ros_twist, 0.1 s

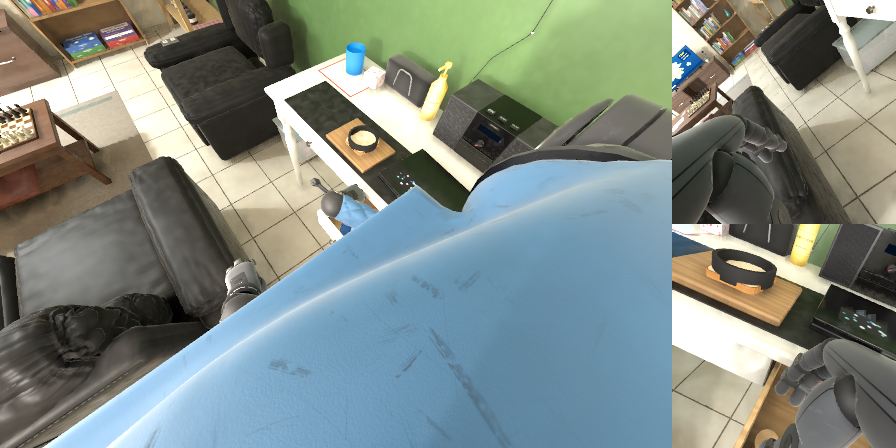R 399 -322 768, 31 0 -95, 0 -100 0, 45, tips 17 16 124, 26 77 124, 6 77 124, -13 40 67. L 292 51 862, 0 0 -100, -100 0 0, 96, tips 17 13 122, 29 -106 123, 6 -107 125, -18 -107 121. Camera 78 -38 1453, 35 -26 -90, -60 -80 0

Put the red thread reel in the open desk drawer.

right_twist: {linear: {x: -0.009, y: 0.007, z: 0.182}, angular: {x: 0.00, y: 0.00, z: 0.00}}
right_gripper: {position: 0.045}
right_thumb: {thumb_x: 0.000, thumb_y: 0.000, thumb_z: 0.000}
right_index: {index_x: 0.000, index_y: 0.000, index_z: 0.000}
right_middle: {middle_x: 0.000, middle_y: 0.000, middle_z: 0.000}
right_ring: {ring_x: 0.000, ring_y: 0.000, ring_z: 0.000}
left_twist: {linear: {x: 0.000, y: 0.000, z: 0.000}, angular: {x: 0.00, y: 0.00, z: 0.00}}
left_gripper: {position: 0.096}
left_thumb: {thumb_x: 0.000, thumb_y: 0.000, thumb_z: 0.000}
left_index: {index_x: 0.000, index_y: 0.000, index_z: 0.000}
left_middle: {middle_x: 0.000, middle_y: 0.000, middle_z: 0.000}
left_ring: {ring_x: 0.000, ring_y: 0.000, ring_z: 0.000}
